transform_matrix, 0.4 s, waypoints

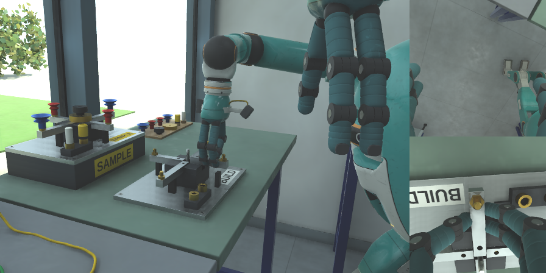R 494 39 894, 2 5 -100, 36 93 5, 9, tips 0 -13 144, 12 13 146, -12 13 146. L 392 465 1088, 0 0 -100, 0 -100 0, 126, tips 0 75 145, 12 -74 147, -12 -74 147. Base. Camera 497 790 1150, 2 -96 -26, -100 -3 3
right matrix: -0.935 0.355 0.020 0.494 0.356 0.933 0.049 0.039 -0.002 0.053 -0.999 0.894; gripper: 0.009; thumb: 0.000 -0.013 0.144; index: 0.012 0.013 0.146; middle: -0.012 0.013 0.146
left matrix: 1.000 0.001 0.001 0.392 0.001 -1.000 0.000 0.465 0.001 0.000 -1.000 1.088; gripper: 0.126; thumb: 0.000 0.075 0.145; index: 0.012 -0.074 0.147; middle: -0.012 -0.074 0.147
base: 0.000 0.000 0.000

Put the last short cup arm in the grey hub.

right matrix: -0.935 0.355 0.020 0.494 0.356 0.933 0.049 0.039 -0.002 0.053 -0.999 0.884; gripper: 0.000; thumb: 0.000 0.016 0.127; index: 0.012 -0.011 0.134; middle: -0.012 -0.011 0.133
left matrix: 1.000 0.001 0.000 0.392 0.001 -1.000 0.000 0.465 0.000 0.000 -1.000 1.088
